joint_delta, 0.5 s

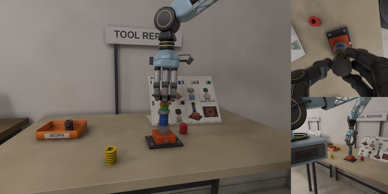R joints 6 66 57 91 -62 60 -108, 696 359 1022, 0 0 -100, -100 3 0, 37, tips 0 -26 176, 30 18 176, 0 34 178, -30 16 175. Torso joints 689. Camera 89 371 1124, 98 11 -18, 11 -99 1

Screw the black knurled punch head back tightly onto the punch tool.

R409406324505676392915485t500512496i500500500m500480495r500501501 T499
